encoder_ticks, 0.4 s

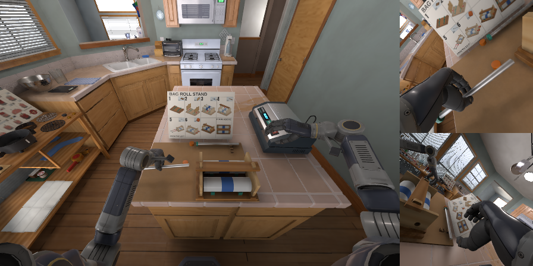R joints 62 66 -56 58 121 -85 -82, 559 -332 1116, 31 48 -82, 29 78 56, 52, tips 15 13 124, 21 80 125, 4 80 125, -13 81 122, -27 83 110. L joints 38 24 -47 109 11 -88 15, 498 190 981, 0 0 -100, -100 0 0, 10, tips 15 -32 124, 21 -58 125, 4 -57 125, -12 -56 122, -27 -55 109. Torso joints 664. Base. Head 0 41. Camera 118 -1 1533, 75 0 -66, 0 -100 0
2759,2796,1407,2705,3419,1086,1115,52,15,13,124,21,80,125,4,80,125,-13,81,122,-27,83,110,2480,2325,1515,3286,2168,1043,2221,10,15,-32,124,21,-58,125,4,-57,125,-12,-56,122,-27,-55,109,664,0,0,2048,2049,2518

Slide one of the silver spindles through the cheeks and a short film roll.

2613,2840,1439,2364,3459,914,834,52,15,14,124,21,80,125,4,80,125,-13,81,122,-27,83,110,2480,2325,1515,3288,2168,1040,2222,0,15,-51,118,20,-48,121,5,-49,121,-12,-54,121,-27,-55,109,664,0,0,2048,2048,2517
